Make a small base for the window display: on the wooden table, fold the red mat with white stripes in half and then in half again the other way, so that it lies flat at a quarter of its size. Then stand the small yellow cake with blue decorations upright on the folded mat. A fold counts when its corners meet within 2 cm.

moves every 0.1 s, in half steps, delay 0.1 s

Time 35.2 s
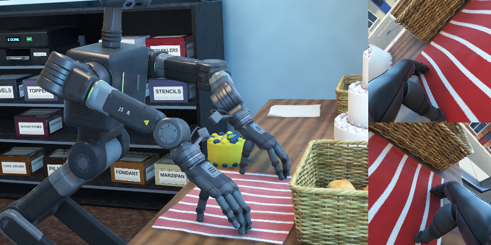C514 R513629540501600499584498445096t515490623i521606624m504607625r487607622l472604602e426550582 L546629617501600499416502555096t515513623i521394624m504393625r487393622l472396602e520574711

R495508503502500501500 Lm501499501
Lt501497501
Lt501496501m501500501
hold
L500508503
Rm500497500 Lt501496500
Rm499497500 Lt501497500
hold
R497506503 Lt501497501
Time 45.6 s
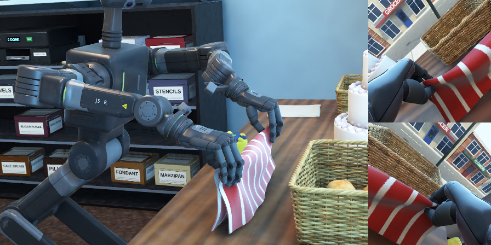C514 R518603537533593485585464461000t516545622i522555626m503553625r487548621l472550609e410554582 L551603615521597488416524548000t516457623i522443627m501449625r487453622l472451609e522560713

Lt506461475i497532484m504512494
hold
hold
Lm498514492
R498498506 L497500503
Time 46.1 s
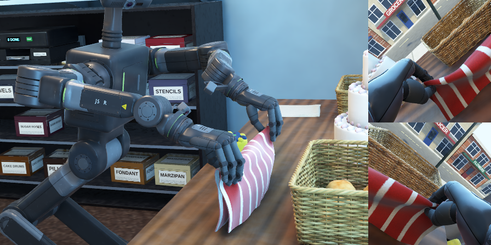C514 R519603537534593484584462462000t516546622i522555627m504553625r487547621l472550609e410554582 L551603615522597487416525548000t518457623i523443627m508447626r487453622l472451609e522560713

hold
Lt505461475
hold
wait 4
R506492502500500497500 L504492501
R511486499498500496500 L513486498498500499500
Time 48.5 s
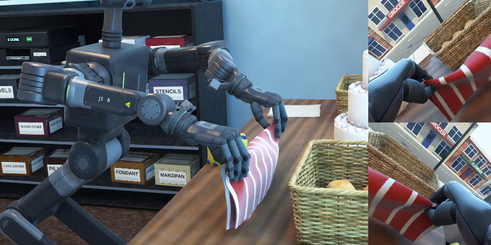C514 R522600536537591484583460462000t516546622i522555627m504554625r487547621l472550609e412553582 L554600613524596486416528547000t517456623i522443627m502450625r487453621l472451609e522559712

hold
hold
hold
hold
hold
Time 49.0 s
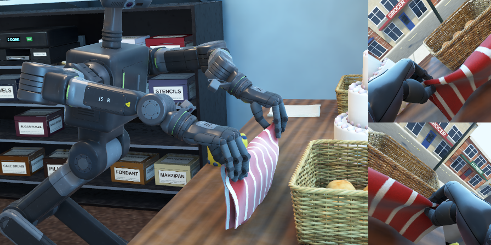C514 R522600536537591484583460462000t515546622i522556627m504554625r487547621l472550609e412553582 L554600613524596486416528547000t517456623i522443627m502450625r487453621l472451609e522559713

hold
hold
hold
hold
hold
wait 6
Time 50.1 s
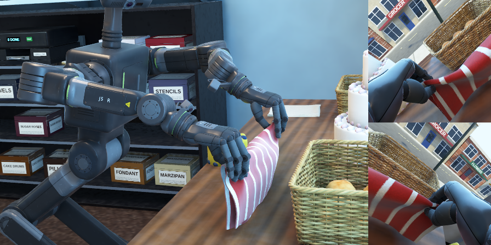C514 R522600536537591484583460462000t515546622i522556627m504554625r487547621l472550609e412553582 L554600613524596486416528547000t517456623i522443627m502450625r487453621l472451609e522559713

Rt506536476
hold
hold
hold
hold
hold
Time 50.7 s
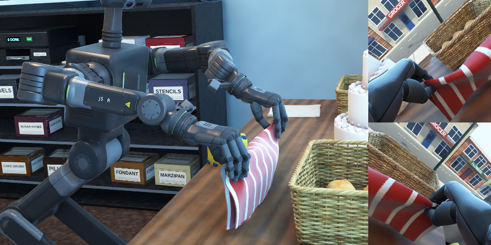C514 R522600536537591484583460462000t516546622i522556627m504554625r487547621l472550609e412553582 L554600613524596486416528547000t517456623i522443627m502450625r487453621l472451609e522559713

hold
hold
hold
hold
hold
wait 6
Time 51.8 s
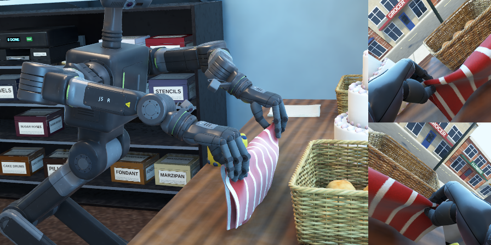C514 R522600536537591484583460462000t516546622i522555627m504554625r487547621l472550609e412553582 L554600613524596486416528547000t517456623i522443627m502450625r487453621l472451609e522559713

hold
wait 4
R480506511497500497500 L481506513498500499500e506510505
R462516520497500495500 L462516520497500497500
R448524527497500492500 L449524525498500496500
R447524528497500492500 L447526525498500496500
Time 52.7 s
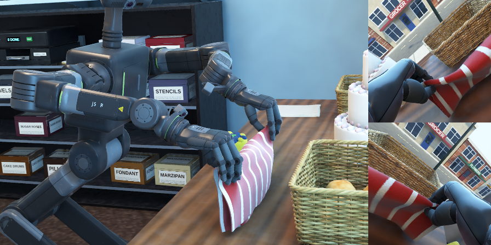C514 R517603538539590482582457463000t515546622i522556627m504554625r487547621l472550609e407557582 L549603616525596485417529547000t517456623i522443627m502450625r487453621l472451609e523561714

R447530528498500493500 L448530527498500496500
R451534526497500495500 L451534526498500496500e508530507
R454538526497500495500e451580529 L452538525498500496500e506546505
R455540525 L454540523e502542501
R456542523500500497500 L458540522498500499500e498530499
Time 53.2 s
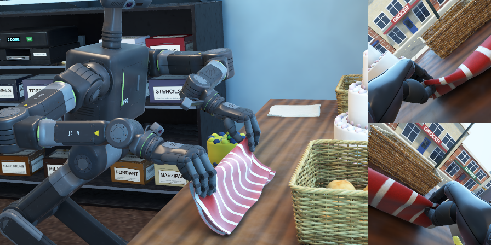C514 R504612544545587479579451464000t515546622i522555627m504554625r487547621l472550609e391581587 L536612622529594483418534547000t517456623i522442627m502450625r487453621l472451609e526566718

R459542520 L462542520e497538497
R463542518 L462542520e496550499
R465538520 L463538518e494544498
R466526518 L464528517e493526496
R470520516 L468520515
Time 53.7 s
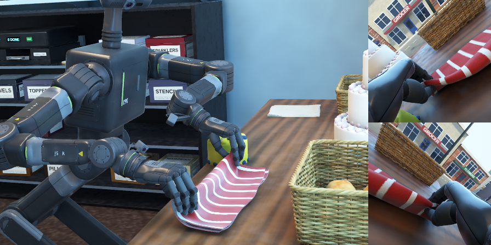C514 R494623549545587479579450464000t515546622i522555627m504554625r487547621l472549609e381593595 L526623626530594483418534546000t517456623i522442627m502450625r487453621l472451609e526577718

R481508510 L481510510
hold
hold
hold
L499496502
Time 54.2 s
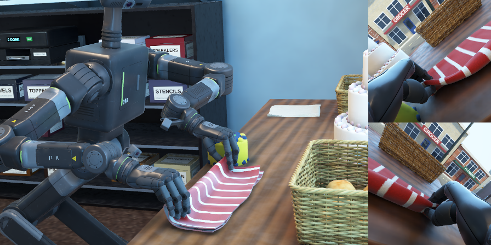C514 R491625550545587479579450464000t515546622i522555627m504554625r487547622l472549609e378595599 L523625628530594483418534546000t517456623i522442627m502450625r487453621l472451609e526579718

hold
R502496501 L499496502
L499496502
hold
R500498503
R500498503498500499500
R500496503 Lt505462476i496532484m503511494
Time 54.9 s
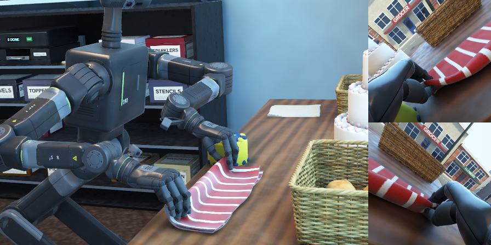C514 R491625550545587480579450464000t515546622i522555627m504554625r487547622l472549609e378595598 L523625627529594483418534547000t517456623i522442627m502450625r487453621l472451609e525579718

R500488506493494496500 Lt501480491i498515494m502498499r498486504l496489503
R502480507487488494500 L500496503t498522505i499479502m501470504r498461505l495465501
R502474510482484490500 Lt498549502i499460499m502448501r499449501l499454495
R504470511479480487500e487468497 L500494503t499560498i500453495m502457500r501462497l503464492
R504466511476480488500e492502506 Lt500538495i500471494r503482496l503482494
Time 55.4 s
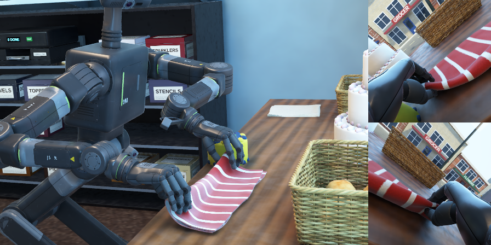C514 R492622551551583476579444474000t515546622i522555627m504554625r487547621l472549609e377592598 L523625628529594483418534547040t515476627i521422629m502420629r485416627l467418611e526579718

R504466511474480488500e500546518 L499496502i500489497m501490498r502490497l503492496
R507466517472476489500 Lt500505498l502495497
R510466522471474491500 L499496502t500503499
R510464525468474494500
R512468526467476495500 Lt500499501l499496498
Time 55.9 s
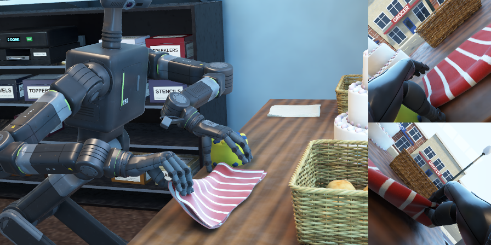C514 R494614553564570470575434504000t515546622i522555627m504554625r487547621l472549609e377602602 L523624627529594483418534547096t515514622i521394624m504394626r488393622l473399604e526578718

R512468526467476495500 L489490506502500501500
R511472528467476498500 L473478513502500504500t500498501
R512470529469476499500 L457464519505502507500
R514472530469478499500e515502492 L451450523506502511500
R514474533467478501500e512496489 L459432526510508513500e505454504
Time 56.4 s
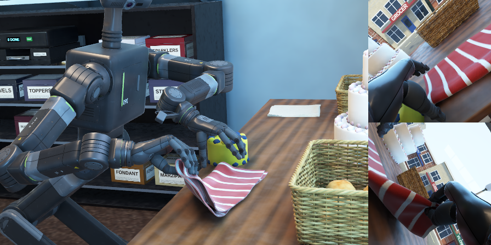C514 R497606560573559465568438539000t515546622i522555627m504553625r487547621l472549609e383611604 L518620630527595484418531548096t515513623i521394624m504393626r488393622l472396602e526576717

R514476536468478504500 L481410528510514516500e516412519
R517478538468478507500 L501410535513522516500e526404541
R519482543468478509500 L513430543513528516500e531418561
R520486547468480509500 L522462551511534512500e535448575
R520486547468480509500 L530486555511536509500
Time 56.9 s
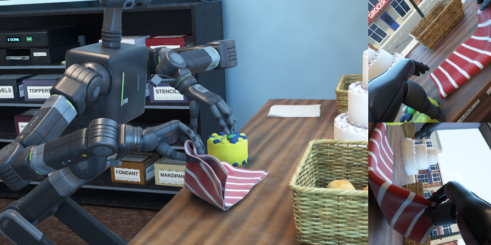C514 R502600569578552464560457568000t515546622i522555627m504553625r487547621l472549609e386607600 L513601638512599491423515562096t515513623i521394624m504393626r488393622l472396602e531558726

R520486547467480511500 L531502556509536508500
R520484544467480511500 L531508556508536507500
R519486545470480511500 L530510557508536507500
R519488545470480511500 L530510557508534507500
R519490545468480512500 L526508549506530505500
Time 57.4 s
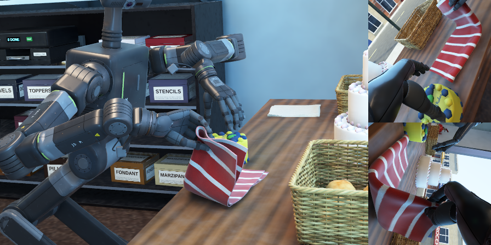C514 R508597581579548463548486586000t515546622i522555627m504553625r487547621l472549609e388598594 L521601652503600497447505585096t515513623i521394624m504393626r488393622l472396602e540557748

R519494545468480512500 L518506537505522504500
R519498545470480514500e516430472 L510504522503514503500
R517502544470480514500 L504500511
R517506544471478515500
R517506544470478514500
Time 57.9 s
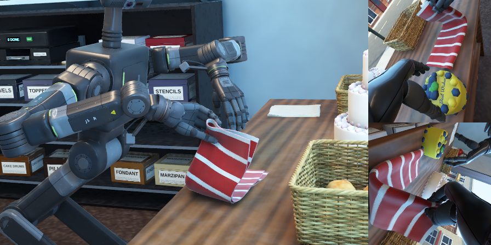C514 R513597592580548464532517593000t515546622i522555627m504553625r487547621l472549609e393582586 L526603660500600500463500593096t515513623i521394624m504393626r488393622l472396602e542560759

R519504545470478514500
R518506547471480515500
R518506547471480515500
R517504544470480514500
R516504537474482512500
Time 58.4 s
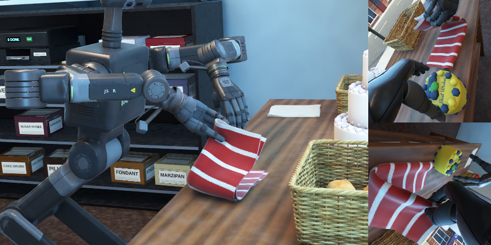C514 R518599604580549467510544589000t515546622i522555627m504553625r487547621l472549609e405553583 L525603660500600500463500593096t515513623i521394624m504393626r488393622l472396602e542560759

R511502530481486510500
R504500520489490506500
R501498508
hold
hold
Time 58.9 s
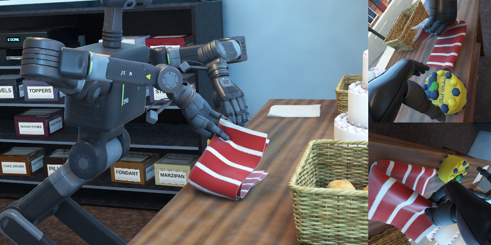C514 R521601610580550468497558582000t515546622i522555627m504553625r487547621l472549609e414540585 L525603660500600500463500593096t515513623i521394624m504393626r488393622l472396602e542560758

hold
hold
R499496504497500500500
L500500503
hold
R499498502 L500500503
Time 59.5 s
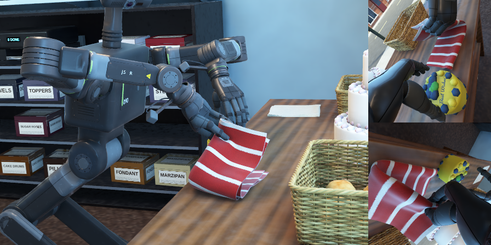C514 R521600610580550468497558581000t515546622i522555627m504553625r487547621l472549609e415539585 L525603660500600500463500593096t515513623i521394624m504393626r488393622l472396602e542560759

hold
hold
hold
R502500507495496503500
R505504512489492506500
R509508521482486511500
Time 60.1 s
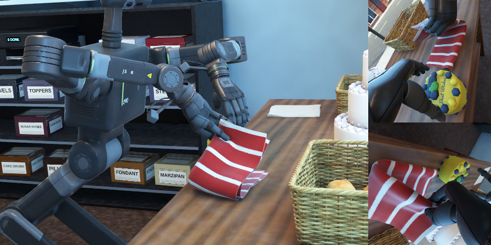C514 R521601610580550468494560580000t515546622i522555627m504553625r487547621l472549609e415539585 L526604660500600500463500593096t515513623i521394624m504393626r488393622l472396602e542560759

R510512525478482513500
R510514525475480513500
R512514523474480515500
R512512523474480515500
R512512526474480515500
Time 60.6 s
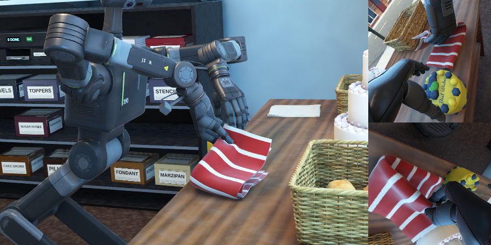C514 R524605616579554470474573563000t515546622i522555627m504553625r487547621l472549609e428529590 L526604661500600500463500593096t515513623i521394624m504393626r488393622l472396602e542560759

R510514525474480515500
R509516523476480516500e557488523
R506520524476480516500e555506513
R500526521476480516500e550512509
R493532520476480516500e550514509
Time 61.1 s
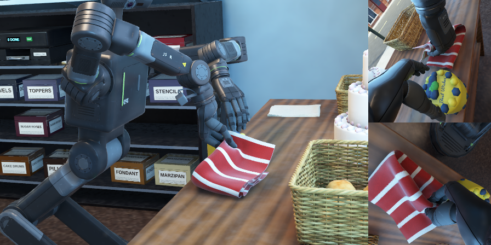C514 R527610622576558472454579539000t515546622i522555627m504553625r487547621l472549609e444523596 L526604661500600500463500593096t515513623i521394624m504393626r488393622l472396602e542560759

R487540521478480516500e547520506
R484540518485486511500e534528498
R483536514e519534490
R488520508497498500500e508524491
hold
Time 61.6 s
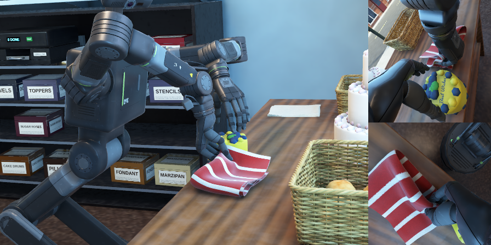C514 R523621626574562473442579522000t515546622i522555627m504553625r487547621l472549609e453529597 L526604661500600500463500593096t515513623i521394624m504393626r488393622l472396602e542560759

hold
hold
hold
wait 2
R500498506500496500500
R501498508500490500500e498512493
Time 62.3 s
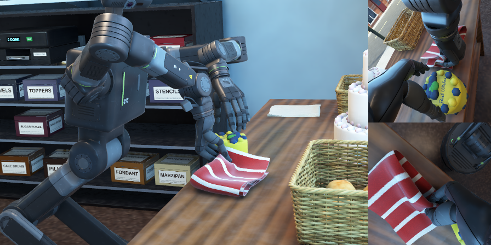C514 R523621626574561473442579522000t515546622i522555627m504553625r487547621l472549609e454530596 L526604661500600500463500593096t515513623i521394624m504393626r488393622l472396602e542560759

R501498508500490500500e496518489
R500498506500492500500e496518489
Re500512494
hold
hold
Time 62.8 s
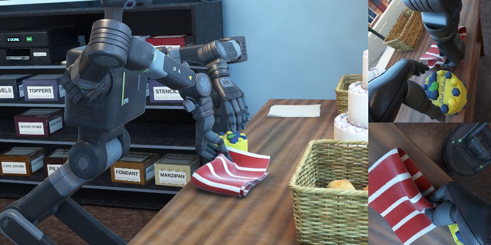C514 R524621627575562478441579518000t515546622i522555627m504553625r487547621l472549609e453534594 L526603660500600500463500593096t515513623i521394624m504393626r488393622l472396602e542560759

hold
R500496503t506534478m501488494r500501500
R500494503t504520489i498484493m501498498r499509502l498508502
R499492502t501488501i499509499m501515500r499521502l497523503
R497492503t500465503i499522499m501527500r498536501l500531500
R497492503t500461503i499528499m501524501r500525499
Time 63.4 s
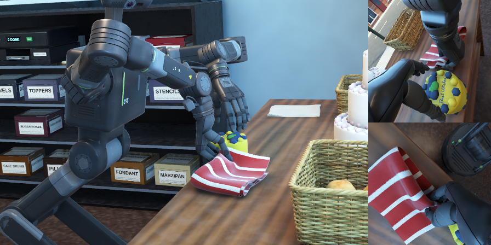C514 R524621627575562478441579518000t515545621i523557626m504558625r486557623l469560612e453533594 L526604661500600500463500593096t515513623i521394624m504393626r488393622l472396602e542560759

Rt500473501i499521499m500517500r502511498l502512498
R499494502t500491499i499509499m500507500r502505498l502508498
R499492502t500499500
R500492503
R497490503r500501500
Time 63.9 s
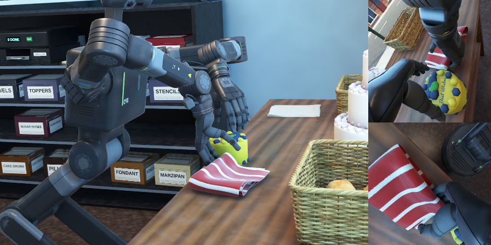C514 R524619627576562478441579518061t515509624i521585625m504584625r488584621l472587609e452533594 L526604661500600500463500593096t515513623i521394624m504393626r488393622l472396602e542560759

R485484508
R473474513
R463466518
R460460516502502501500
R461454506509512505500i500499500
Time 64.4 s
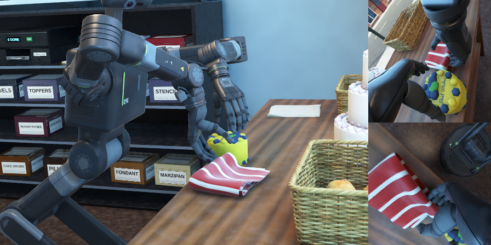C514 R518613629576562478441579518061t515509624i521585625m504584625r488585621l473587609e448530594 L526604661500600500463500593096t515513623i521394624m504393626r488393622l472396602e542560759

R466448494515520507500
R473450482518524510500
R480452477519526511500
R483456477519526511500
R486460480518524510500
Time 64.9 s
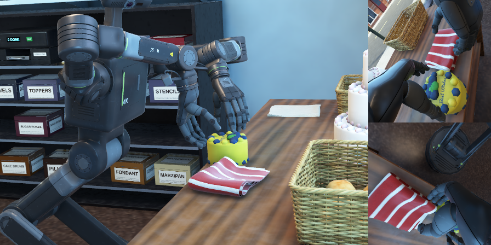C514 R510602626566571474441570541060t515509624i521584625m504584625r488585621l473587609e435529591 L526604660500600500463500593096t515513623i521394624m504393626r488393622l472396602e542560759

R487468484515518507500
R491476489509512505500
R495486496503506503500
hold
R499498504500502500500
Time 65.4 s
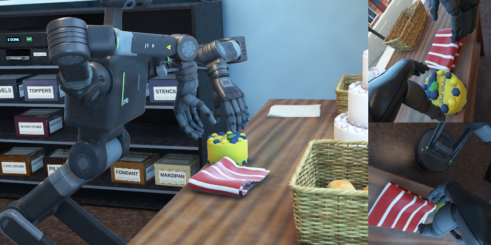C514 R508596622559577474443562554060t515509624i521584625m504584625r488585621l473587609e430531589 L526604660500600500463500593096t515513623i521394624m504393626r488393622l472396602e542560759

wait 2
R499498502
hold
R499498502
hold
R499498502
hold
R499498502
hold
R509504502500496503500
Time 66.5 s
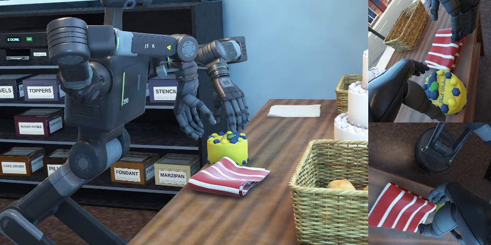C514 R507596622558577473444562554060t515509624i521584625m504584625r488585621l473587609e430531589 L526604661500600500463500593096t515513623i521394624m504393626r488393622l472396602e542560759

R526514504499492510500
R543526505498488517500
R557536507497484521500
R563540507497482521500
R563540507497482521500
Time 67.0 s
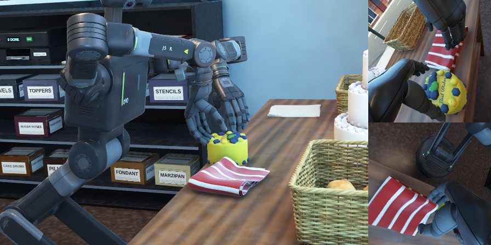C514 R516602623551583477433555549060t515509624i521584625m504584625r488585621l473587609e443529593 L526604661500600500463500593096t515513623i521394624m504393626r488393622l472396602e542560759

R554540507499484520500
R540542508498488514500
R522540505498494509500
R506534502
R497526503500498500500
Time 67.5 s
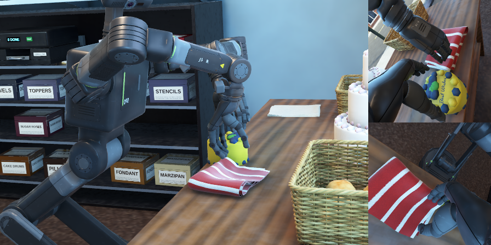C514 R528614624540590481419544539060t515509624i521584625m504584625r488585621l473587609e464533600 L526604661500600500463500593096t515513623i521394624m504393626r488393622l472396602e542560758

R492520506
R488512508
R488504508
R485498508
R485498508
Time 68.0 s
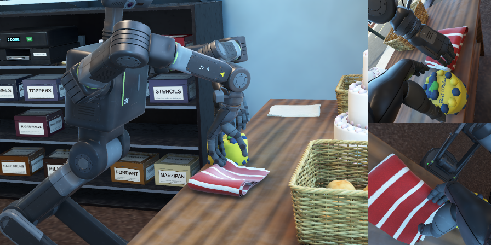C514 R526619625540590482419544539060t515509624i521584625m504584625r488585621l473587609e464535600 L526604661500600500463500593096t515513623i521394624m504393626r488393622l472396602e542560759

R488498508
hold
hold
hold
R499474502 Lt500495501i500505501m500506499r500506500l500504502
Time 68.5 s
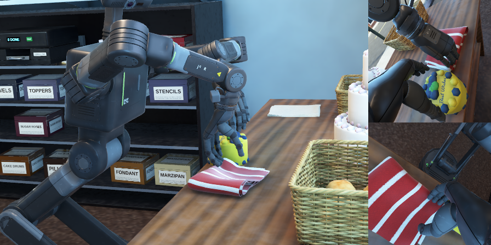C514 R524619626540590482419544539060t515509624i521584625m504584625r488585621l473587609e463535599 L526604661500600500463500593096t515513623i521394624m504393626r488393622l472396602e542560759

R496450499501502498500 Lt500489501i500511501m500512499r500511500l501508504
R488434487502510494500 Lt500488501i500513501m500512500r500511500l500507504
R477428475505518491500 Lt500488500i500511500m500512500r500511500l500505503
R466430460509524487500 Lt500487501i500505500m500504500l500506503
R458438448512528484500 Lt500498500i500500499m500501500r500500499l500501500
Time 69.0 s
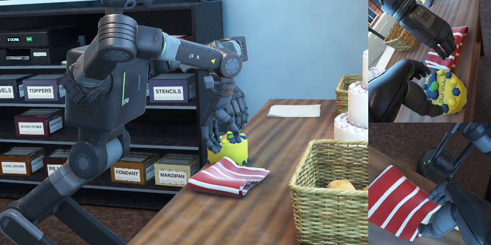C514 R523609624541589481422545543060t515509624i521584625m504584625r488585621l473587609e455531597 L526604661500600500463500593079t515501624i521407626m504406625r488405622l472403606e542560759

R451444434512532484500 Lt500494500i500503500m500502500r500502500l500504501
R451448428513532485500 Lt501481498i500510500m500507500
R449456419515532486500 L501496496500492500500t500498500i500503500m500501500
R448464410513530488500 L505494488500484500500t499508500i500497500m500499500
R449468403512528489500 L508492478502474501500t499512500m500498500
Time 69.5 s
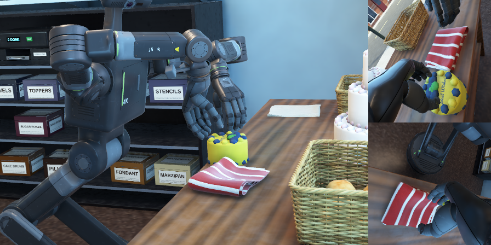C514 R510593605549585479446549569060t515509624i521584625m504584625r488585621l473587609e428535587 L526603660500600500461500592052t516482624i521417625m504413625r488411622l473413610e542560758

R450472404513526490500 L511492472502468501500
R449472406513526490500 L513490469502466501500
R451472410512526492500 L513490469502464501500
R461478429509522492500 L512490471502464501500
R472484450505516494500 L511490469502464501500
